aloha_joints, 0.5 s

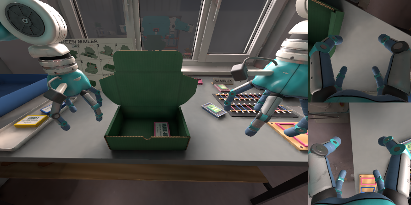R joints 50 59 -54 130 74 -96 122, 340 -235 877, 0 -1 -100, 70 -72 0, 97, tips 0 -55 123, 55 0 123, 0 55 123, -55 0 123. L joints 58 52 -64 114 73 -88 49, 398 205 841, 0 -1 -100, -93 38 0, 94, tips 0 56 123, 52 0 123, 0 -52 124, -52 0 124. Torso joints 433. Base. Head 0 35. Camera 165 0 1042, 82 0 -57, 0 -100 0
[1.012, 0.912, -1.124, 1.987, 1.270, -1.533, 0.849, 0.74, 0.000, 0.056, 0.123, 0.052, 0.000, 0.123, 0.000, -0.052, 0.124, -0.052, 0.000, 0.124, 0.881, 1.034, -0.942, 2.265, 1.295, -1.674, 2.121, 0.77, 0.000, -0.055, 0.123, 0.055, 0.000, 0.123, 0.000, 0.055, 0.123, -0.055, 0.000, 0.123, 0.433, 0.000, 0.000, 0.000, -0.001, 0.611]

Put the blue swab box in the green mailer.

[0.907, 1.136, -1.016, 1.763, 1.350, -1.446, 0.843, 0.75, 0.000, 0.054, 0.123, 0.055, 0.000, 0.123, 0.000, -0.054, 0.123, -0.054, 0.000, 0.123, 0.882, 1.033, -0.942, 2.266, 1.294, -1.675, 2.123, 0.77, 0.000, -0.056, 0.123, 0.056, 0.000, 0.123, 0.000, 0.056, 0.123, -0.056, 0.000, 0.123, 0.433, 0.000, 0.000, 0.000, -0.001, 0.611]
